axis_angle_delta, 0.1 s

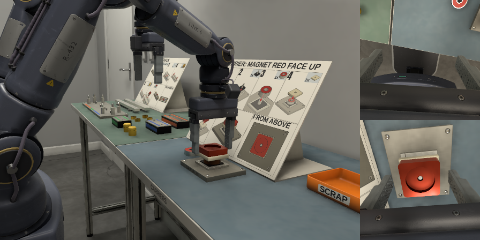R 503 -229 60, 0 0 -100, -99 12 0, 84. L 446 -5 214, 0 0 -100, 0 -100 0, 110. Camera 36 -797 275, 54 82 -20, 84 -55 1

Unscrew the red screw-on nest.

right position: 0.0 0.0 0.0; rotation: 0.50 0.87 0.00 0.1; gripper: 4.4
left position: 0.0 0.0 0.0; rotation: -0.52 -0.85 -0.04 0.1
